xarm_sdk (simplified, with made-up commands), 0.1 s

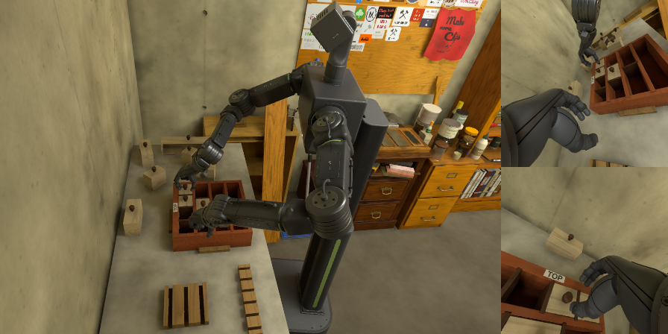R 539 62 154, 0 3 -100, 99 -13 -1, 35, tips 13 16 105, 20 63 105, 6 63 106, -9 34 55, -18 33 50. L 430 341 229, 0 0 -100, -68 73 0, 30, tips 12 -18 104, 20 -60 105, 5 -61 105, -9 -34 56, -18 -33 50. Base. Camera 338 1079 1068, -3 -79 -61, -100 -2 9
right.set_servo_cartesian([538.8, 62.2, 154.0, -179.6, -1.9, 82.5])
right.set_gripper_position(367)
right.move_thumb(12.8, 15.8, 104.8)
right.move_index(19.7, 63.3, 104.8)
right.move_middle(5.6, 63.1, 105.7)
right.move_ring(-8.6, 34.1, 55.2)
right.move_little(-17.6, 32.8, 49.9)
left.set_servo_cartesian([429.7, 340.6, 228.6, -179.8, 0.1, -137.2])
left.set_gripper_position(320)
left.move_thumb(12.3, -17.7, 104.1)
left.move_index(20.0, -60.2, 104.9)
left.move_middle(5.3, -61.0, 104.9)
left.move_ring(-8.7, -34.1, 55.8)
left.move_little(-18.3, -32.8, 50.4)
base.move(0.0, 0.0, 0.0)

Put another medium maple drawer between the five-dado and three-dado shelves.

right.set_servo_cartesian([539.3, 62.1, 158.2, -179.4, -1.9, 82.4])
right.set_gripper_position(365)
right.move_thumb(12.7, 15.9, 104.7)
right.move_index(19.7, 63.1, 104.8)
right.move_middle(5.5, 62.9, 105.7)
right.move_ring(-8.7, 34.1, 55.3)
right.move_little(-17.3, 32.9, 50.1)
left.set_servo_cartesian([430.1, 340.9, 228.5, -179.9, 0.1, -137.2])
left.set_gripper_position(318)
left.move_thumb(12.2, -17.5, 104.1)
left.move_index(19.9, -60.3, 104.9)
left.move_middle(5.2, -61.1, 104.8)
left.move_ring(-8.7, -34.1, 56.1)
left.move_little(-18.1, -32.8, 50.4)
base.move(-0.2, 0.0, 0.0)
